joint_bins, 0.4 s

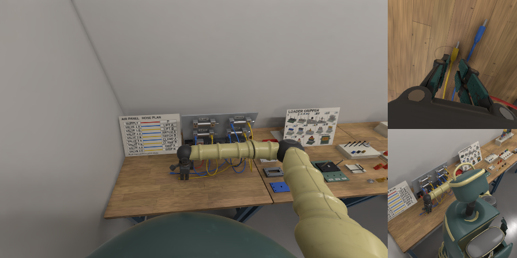R joints 70 22 82 115 -113 -81 -3, 521 105 44, -1 6 -100, 99 14 0, 24. Torso joints 758. Head 6 43. Camera 133 8 812, 73 7 -68, 10 -100 0

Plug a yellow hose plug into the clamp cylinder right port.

126 128 128 127 126 128 127 54 127 128 128
